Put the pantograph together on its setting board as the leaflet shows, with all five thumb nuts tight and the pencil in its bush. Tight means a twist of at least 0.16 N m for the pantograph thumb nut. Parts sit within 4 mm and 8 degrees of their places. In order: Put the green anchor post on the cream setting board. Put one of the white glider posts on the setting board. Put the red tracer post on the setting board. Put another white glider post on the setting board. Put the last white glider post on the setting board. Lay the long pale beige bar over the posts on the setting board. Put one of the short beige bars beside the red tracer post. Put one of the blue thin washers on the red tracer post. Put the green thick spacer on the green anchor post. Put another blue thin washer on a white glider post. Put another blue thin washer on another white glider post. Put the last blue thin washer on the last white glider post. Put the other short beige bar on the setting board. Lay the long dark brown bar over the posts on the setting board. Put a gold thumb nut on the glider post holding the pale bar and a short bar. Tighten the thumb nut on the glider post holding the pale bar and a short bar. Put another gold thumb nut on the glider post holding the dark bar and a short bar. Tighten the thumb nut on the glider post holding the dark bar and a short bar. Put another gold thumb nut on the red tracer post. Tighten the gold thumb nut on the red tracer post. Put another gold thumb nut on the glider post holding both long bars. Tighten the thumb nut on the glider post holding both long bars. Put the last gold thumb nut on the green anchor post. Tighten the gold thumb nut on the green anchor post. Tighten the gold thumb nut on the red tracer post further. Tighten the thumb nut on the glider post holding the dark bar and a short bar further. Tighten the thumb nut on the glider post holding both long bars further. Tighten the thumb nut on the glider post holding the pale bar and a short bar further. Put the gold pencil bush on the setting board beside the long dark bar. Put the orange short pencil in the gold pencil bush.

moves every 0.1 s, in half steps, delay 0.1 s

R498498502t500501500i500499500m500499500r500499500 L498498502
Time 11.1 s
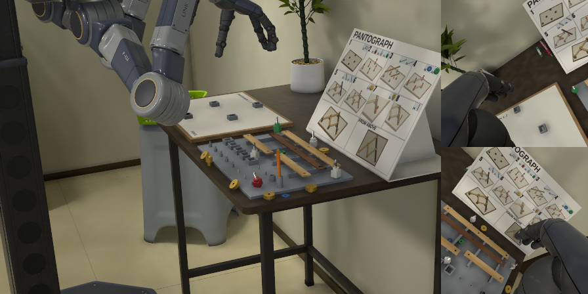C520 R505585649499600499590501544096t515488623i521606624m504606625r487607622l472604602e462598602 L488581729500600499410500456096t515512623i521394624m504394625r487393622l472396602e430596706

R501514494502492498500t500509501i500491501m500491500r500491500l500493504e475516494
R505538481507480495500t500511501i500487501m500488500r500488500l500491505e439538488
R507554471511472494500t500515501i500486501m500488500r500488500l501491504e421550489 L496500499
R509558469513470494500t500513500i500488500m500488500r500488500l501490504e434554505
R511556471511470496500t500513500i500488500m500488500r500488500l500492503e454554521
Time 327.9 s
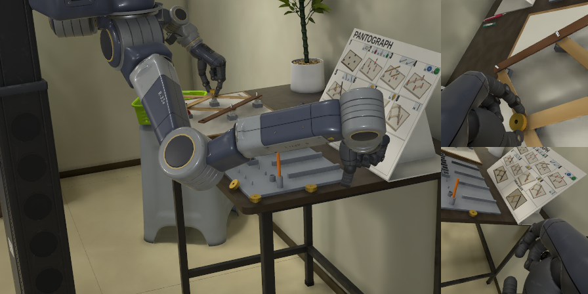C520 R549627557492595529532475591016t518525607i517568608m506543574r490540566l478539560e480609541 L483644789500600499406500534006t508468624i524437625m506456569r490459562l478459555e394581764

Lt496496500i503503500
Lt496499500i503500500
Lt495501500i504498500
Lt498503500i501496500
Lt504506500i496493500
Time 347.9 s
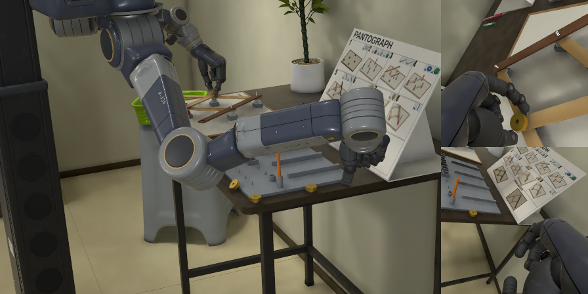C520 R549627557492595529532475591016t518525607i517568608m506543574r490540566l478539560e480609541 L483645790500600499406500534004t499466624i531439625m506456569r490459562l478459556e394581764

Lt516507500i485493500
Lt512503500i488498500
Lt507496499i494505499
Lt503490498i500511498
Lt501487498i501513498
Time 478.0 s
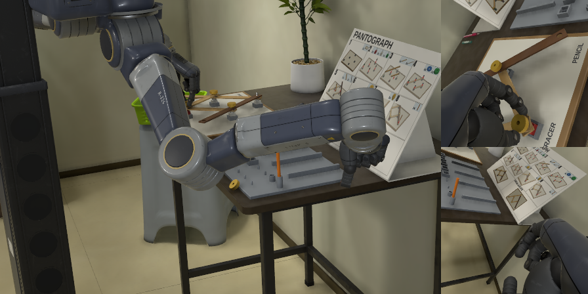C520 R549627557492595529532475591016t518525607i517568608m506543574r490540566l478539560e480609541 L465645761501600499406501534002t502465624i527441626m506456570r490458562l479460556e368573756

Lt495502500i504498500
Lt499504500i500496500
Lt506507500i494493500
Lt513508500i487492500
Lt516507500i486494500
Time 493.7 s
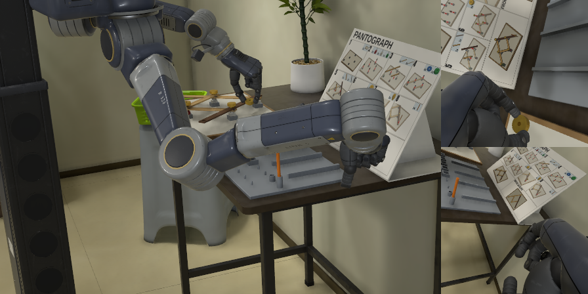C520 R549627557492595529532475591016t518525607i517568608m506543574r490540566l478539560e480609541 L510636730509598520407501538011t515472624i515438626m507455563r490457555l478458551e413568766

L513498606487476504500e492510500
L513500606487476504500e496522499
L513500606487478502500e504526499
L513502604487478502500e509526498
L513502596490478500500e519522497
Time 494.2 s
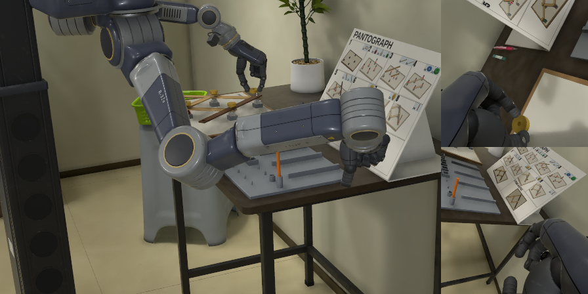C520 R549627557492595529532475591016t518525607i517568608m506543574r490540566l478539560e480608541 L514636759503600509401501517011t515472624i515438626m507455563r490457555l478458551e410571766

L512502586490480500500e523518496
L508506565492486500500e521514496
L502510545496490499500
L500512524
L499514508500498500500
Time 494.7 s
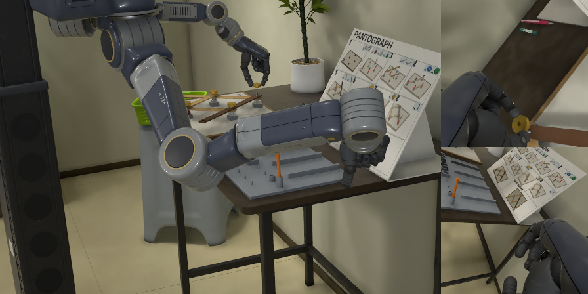C520 R549627557492595529532475591016t518525607i517568608m506543574r490540566l478539560e480609541 L517638779502600500400502501011t515472624i515438626m507455563r490457555l478458551e415576765

L498510502
hold
hold
hold
hold
L498502500
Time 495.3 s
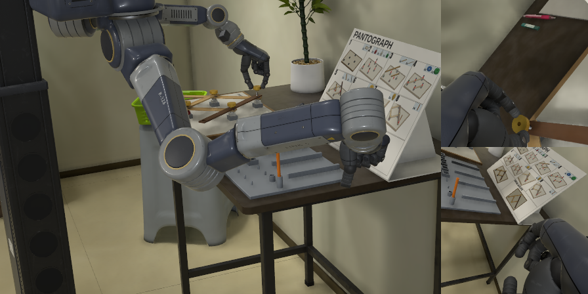C520 R549627557492595529532475591016t518525607i517568608m506543574r490540566l478539560e480609541 L517640780501600500400501500011t515472624i515438626m507455563r490457555l478458551e415578765

L500506500
L500508500
L498506500
L498504500
L498504500
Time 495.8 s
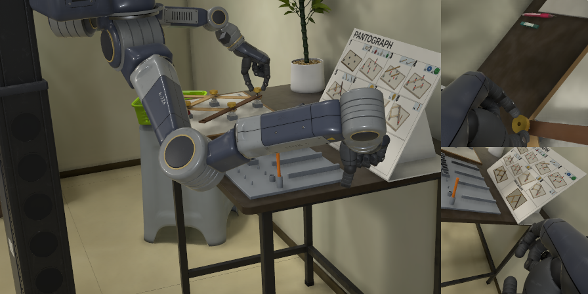C520 R549627557492595529532475591016t518525607i517568608m506543574r490540566l478539560e480609541 L518642780501600500400501500011t515472624i515438626m507455563r490457555l478458551e416579765

L498504500
L498504500
L498504500
L498504500
hold
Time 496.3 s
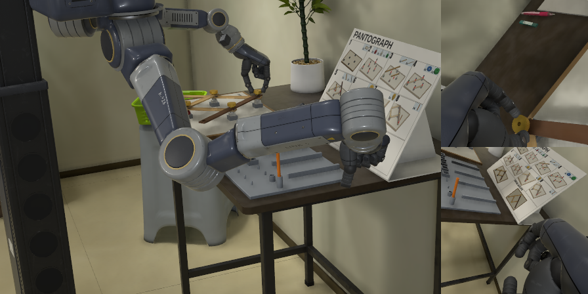C520 R549627557492595529532475591016t518525607i517568608m506543574r490540566l478539560e480609541 L518644780501600500400501500011t515472624i515438626m507455563r490457555l478458551e416580764

hold
Lt501496499i501504499m500500501r500500501l500500501
Lt500504500i500496500m500500502r500501502
Lt500505500i500495500m500500503l500501502
Lm500500503r500501502l501501502
Lr500500502l501501502
Lm500500502r500500502
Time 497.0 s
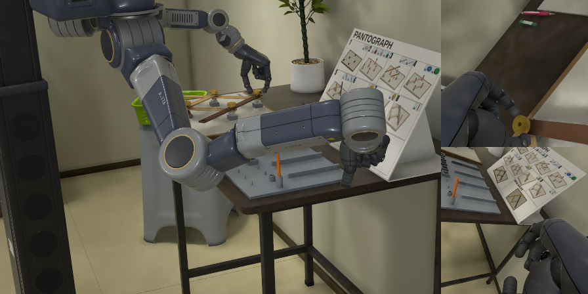C520 R549627557492595529532475591016t518525607i517568608m506543574r490540566l478539560e480609541 L518644780501600500400501500017t515477624i515434626m507455566r490458558l478459552e416580764

Lt500499500i500502500l500500501
Lt500495499i500506499m500500502r500500501l500500501
Lt501489498i501511498r500500501
Lt501486498i502513498
Lt498488498i502511498r500500501l501500501
hold
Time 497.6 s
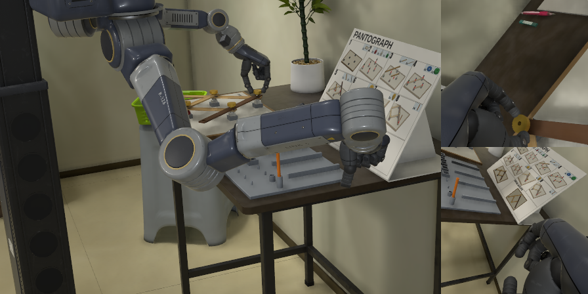C520 R549627557492595529532475591016t518525607i517568608m506543574r490540566l478539560e480609541 L518644780501600500400501500012t516473624i515438626m507455568r490458560l478459554e416580764

Lt497489498i503511497
Lt497488498i504512497m500500501
Lt497487498i505512497
Lt497486497i504513496
Lt498486498i503513496
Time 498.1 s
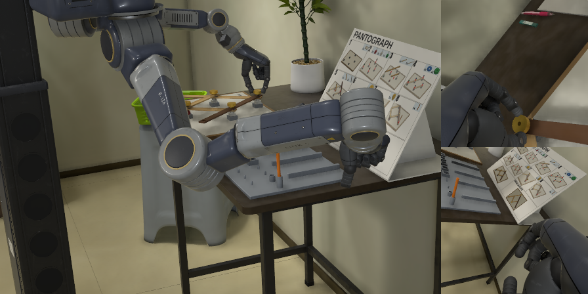C520 R549627557492595529532475591016t518525607i517568608m506543574r490540566l478539560e480609541 L518644780501600500400501500010t510472624i520438626m507455569r490458561l478459555e416580764

Lt499486498i501513496
Lt501486498i499513496
Lt497498500i503502500r500500501
Lt496501500i504499500
Li504498500
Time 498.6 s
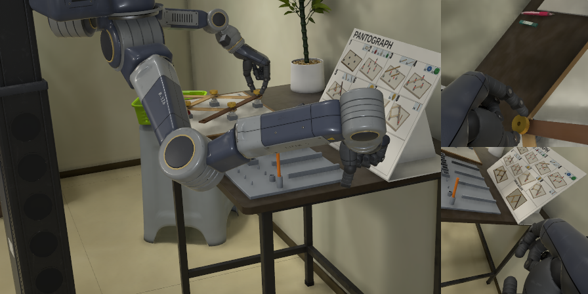C520 R549627557492595529532475591016t518525607i517568608m506543574r490540566l478539560e480609541 L518644780501600500400501500003t502467624i528442626m507455569r490458561l478459555e416580764

Lt501504500i500496500
Lt507507500i493493500
Lt513508500i487493500
Lt514506500i487495500
Lt509500499i491501499
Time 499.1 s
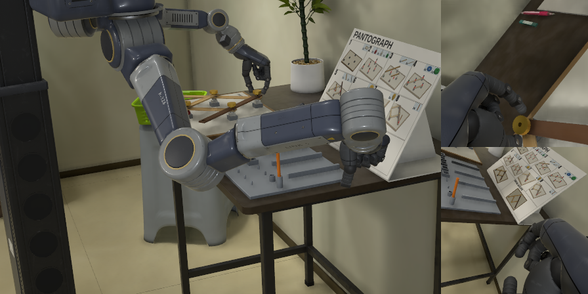C520 R549627557492595529532475591016t518525607i517568608m506543574r490540566l478539560e480609541 L518644780501600500400501500013t506474624i524436626m507455569r490458562l478459555e416580764

Lt505493499i497508499
Lt501487498i500512498
Lt499488498i502512498
Lt498489498i502511497
Lt498489498i503511497
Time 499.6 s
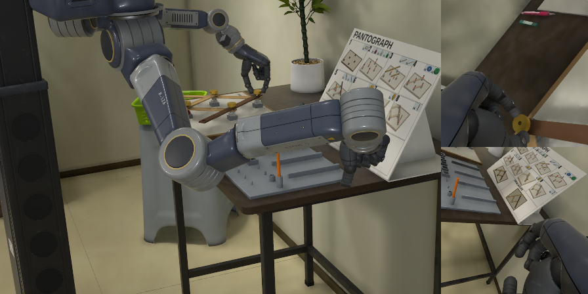C520 R549627557492595529532475591016t518525607i517568608m506543574r490540566l478539560e480609541 L518644780501600500400501500011t515473624i515437626m507455569r490458562l478459555e416580764

Lt498488498i504512497
Lt497487497i504512496
Lt497487497i504513496
Lt497486497i503513496
Lt499485498i502513497
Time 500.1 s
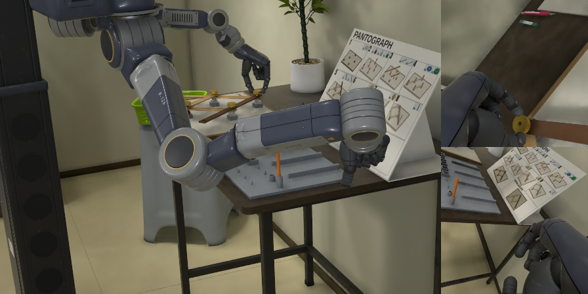C520 R549627557492595529532475591016t518525607i517568608m506543574r490540566l478539560e480609541 L518644780501600500400501500009t509471624i521439626m507455569r490458562l478459555e416580764

Li501513497
Lt497497500i503503500
Lt496500500i503500499
Lt496501500i504498499
Lt499503500i502497500
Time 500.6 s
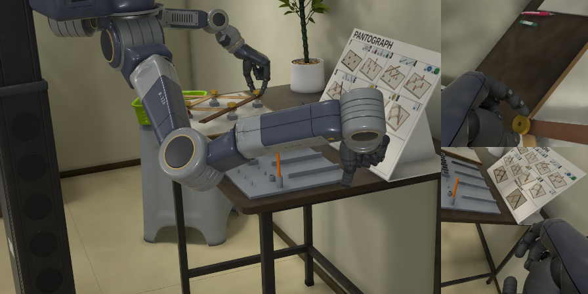C520 R549627557492595529532475591016t518525607i517568608m506543574r490540566l478539560e480609541 L518644780501600500400501500005t501468624i529442626m507455569r490458562l478459555e416580764

L498500500t504506500i496494500
Lt511508500i489493500
Lt514506500i486494500
Lt512502500i490498500
Lt507495499i495505499
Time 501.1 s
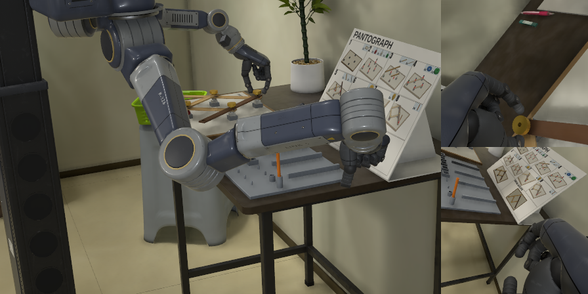C520 R549627557492595529532475591016t518525607i517568608m506543574r490540566l478539560e480609541 L518644780501600500400501500016t509475624i521435626m507455569r490458562l478459555e416580764

Lt503489498i499511498
Lt501487498i501513498
Lt498489498i502511498
Li503511497
Lt497489498i503511497
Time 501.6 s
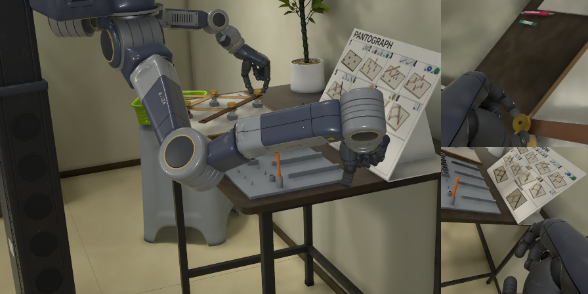C520 R549627557492595529532475591016t518525607i517568608m506543574r490540566l478539560e480609541 L518644780501600500400501500011t515472624i516438626m507455569r490458562l478459555e416580764

Lt497488497i504512496
Lt497487498i504512497
Lt497486498i504513497
Lt498486498i502513497
Lt500486498i501513496
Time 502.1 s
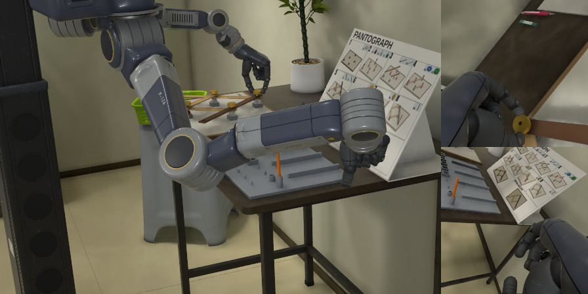C520 R549627557492595529532475591016t518525607i517568608m506543574r490540566l478539560e480609541 L518644780501600500400501500009t507471625i523440626m507455569r490458562l478459555e416580764

Lt502486498
Lt497498500i503501500
Lt495501500i504499500
Lt497503500i503497500
Lt502505500i499495500
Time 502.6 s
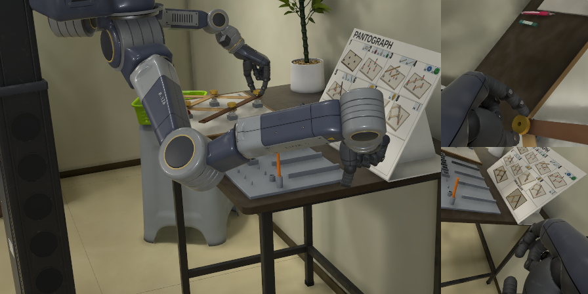C520 R549627557492595529532475591016t518525607i517568608m506543574r490540566l478539560e480609541 L518644780501600500400501500004t500468624i529442626m507455569r490458562l478459555e416580764

Lt509507500i492493500
Lt514507500i487493500
Lt513504499i488497499
Lt508499499i493502499
Lt504492498i498509498
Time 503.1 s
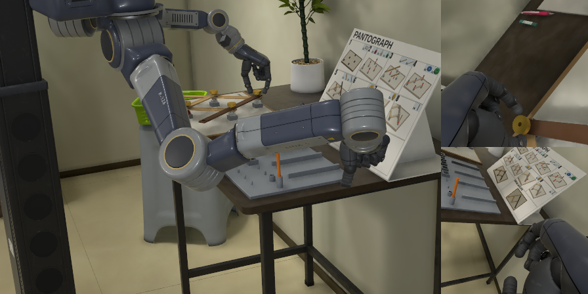C520 R549627557492595529532475591016t518525607i517568608m506543574r490540566l478539560e480609541 L518644780501600500400501500016t512475624i518434626m507455569r490458562l478459555e416580764

Lt502488498i501512498
Lt499488498i501512498
Lt498489498
Li503511497
Lt497488498i504511497
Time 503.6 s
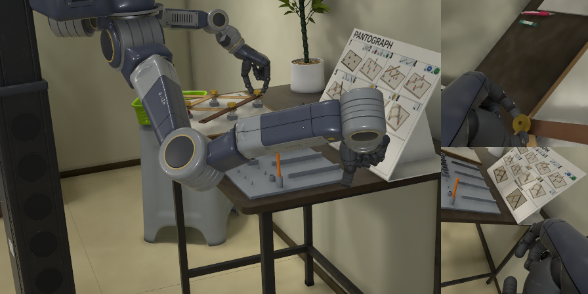C520 R549627557492595529532475591016t518525607i517568608m506543574r490540566l478539560e480609541 L518644780501600500400501500011t514472624i516438626m507455569r490458562l478459555e416580764

Lt497487498i505512497
Lt497486498i504512497
Lt498486498i503513497
Lt500486498i502513496
Lt501486498i500513496
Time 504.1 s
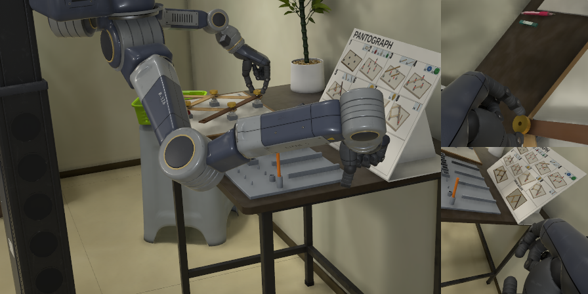C520 R549627557492595529532475591016t518525607i517568608m506543574r490540566l478539560e480609541 L518644780501600500400501500007t506470624i524440627m507455569r490458562l478459555e416580764

Lt497497500i502503499
Lt496501500i503500500
Lt496502500i504498500
Lt500504500i501496500
Lt506507500i495493500
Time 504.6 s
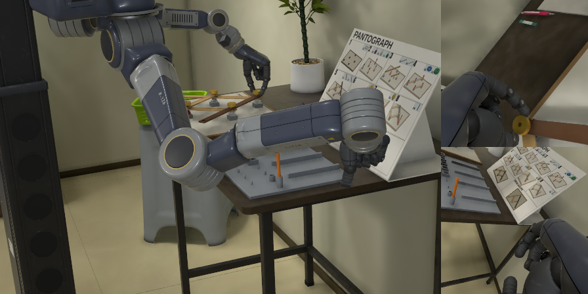C520 R549627557492595529532475591016t518525607i517568608m506543574r490540566l478539560e480609541 L518644780501600500400501500005t500468624i530442626m507455569r490458562l478459555e416580764

Lt512508500i488493500
Lt514506500i486495500
Lt510501499i490500499
Lt506494499i496506499
Lt502488498i500512498
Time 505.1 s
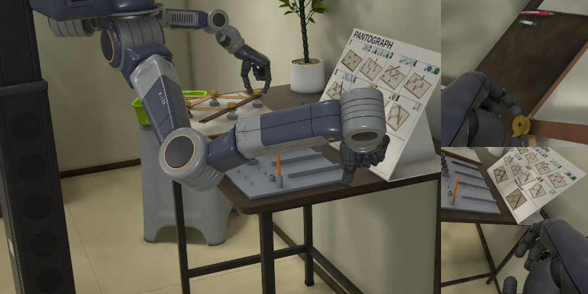C520 R549627557492595529532475591016t518525607i517568608m506543574r490540566l478539560e480609541 L518644780501600500400501500017t513476624i516434626m507455569r490458562l478459555e416580764

Lt501487498i501512498
Lt498489498i502511497
Li503511497
Lt497489498i504511497
Lt497488498i504512497
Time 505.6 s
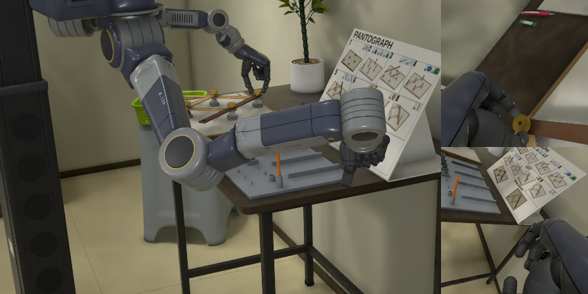C520 R549627557492595529532475591016t518525607i517568608m506543574r490540566l478539560e480609541 L518644780501600500400501500011t514472624i516438626m507455569r490458562l478459555e416580764

Lt497487498i504512497
Lt498486498i504513497
Lt499486498
Lt500486498i501513496
Li499513496
